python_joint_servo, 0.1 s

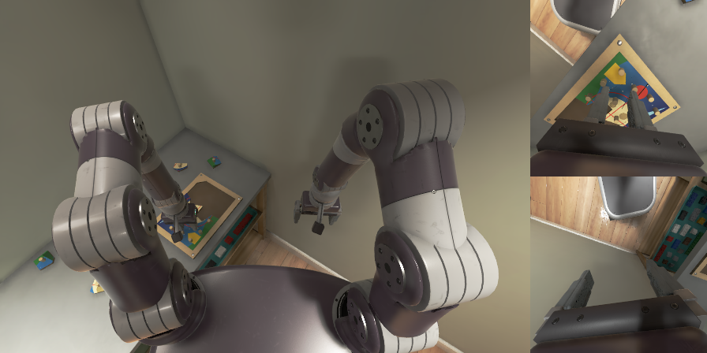R joints -14 15 30 121 0 13 13, 327 -124 922, 0 0 -100, 0 100 0, 94. L joints 20 25 49 104 0 2 -15, 320 283 824, 1 0 -100, -9 100 0, 34. Torso joints 739. Base. Camera 13 4 1602, 56 3 -83, 6 -100 0
right.servo_j([-0.239, 0.263, 0.529, 2.119, 0.003, 0.232, 0.236])
right.gripper.move(0.094)
left.servo_j([0.349, 0.432, 0.855, 1.817, -0.003, 0.028, -0.256])
left.gripper.move(0.034)
torso.move(0.739)
base.move(0.000, 0.000, 0.000)

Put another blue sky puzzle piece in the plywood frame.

right.servo_j([-0.240, 0.263, 0.529, 2.119, 0.000, 0.231, 0.240])
left.servo_j([0.586, 0.460, 0.760, 1.932, -0.120, -0.016, -0.381])
left.gripper.move(0.045)
